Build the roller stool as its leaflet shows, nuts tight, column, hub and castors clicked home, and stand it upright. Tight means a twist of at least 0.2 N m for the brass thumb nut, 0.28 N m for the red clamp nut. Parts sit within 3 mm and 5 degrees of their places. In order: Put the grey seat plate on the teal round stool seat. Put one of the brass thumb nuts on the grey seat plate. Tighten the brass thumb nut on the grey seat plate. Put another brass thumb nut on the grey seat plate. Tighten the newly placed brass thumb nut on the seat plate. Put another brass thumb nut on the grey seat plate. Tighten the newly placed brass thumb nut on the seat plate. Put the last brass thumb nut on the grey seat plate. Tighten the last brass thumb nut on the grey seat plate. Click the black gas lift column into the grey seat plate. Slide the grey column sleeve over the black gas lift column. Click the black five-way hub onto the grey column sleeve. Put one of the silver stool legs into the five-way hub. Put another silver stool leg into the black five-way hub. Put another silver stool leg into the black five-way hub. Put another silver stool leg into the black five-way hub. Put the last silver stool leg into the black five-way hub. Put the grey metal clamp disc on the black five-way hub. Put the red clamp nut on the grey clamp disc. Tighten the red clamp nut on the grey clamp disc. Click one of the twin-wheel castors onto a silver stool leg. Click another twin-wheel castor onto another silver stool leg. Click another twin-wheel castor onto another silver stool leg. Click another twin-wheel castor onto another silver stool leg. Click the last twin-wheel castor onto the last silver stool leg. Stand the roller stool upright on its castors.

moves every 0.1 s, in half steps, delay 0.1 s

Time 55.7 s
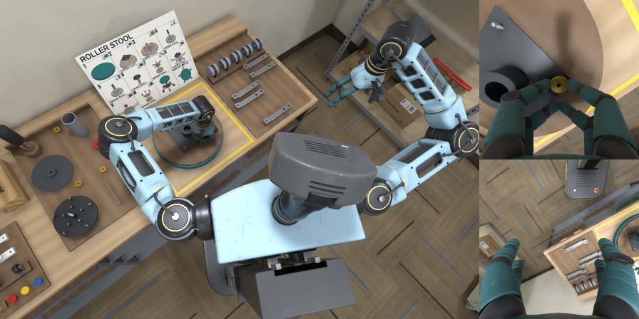C569 R601668367500600500401500485112t519434631i519566631m481566631r481434631e653647324 L486754371500600500598500480021t519519631i519482631m481493627r481506627e435665324

L517498500500388500500t500503500i500497500m500497500r500503500
L520498503500358500500t500504500i500496500m500496500r500504500
L522498506500348500500
L520500512500346500500t500501500
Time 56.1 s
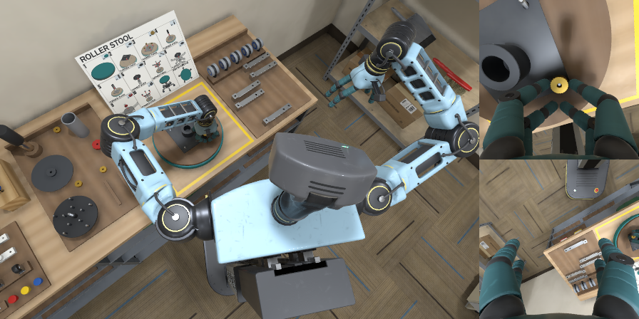C569 R601668367500600500401500485112t519434631i519566631m481566631r481434631e653648324 L489754371500600500587500549028t519523631i519478631m481490628r481510627e437665326

L514500514500346500500t500499500m500493502r500507502
L511500517502346499500m500491503r500509503e517506510
L506498521502346499500m500491503r500509503e514504509
L502498521502346499500m500494502r500507502e514504509
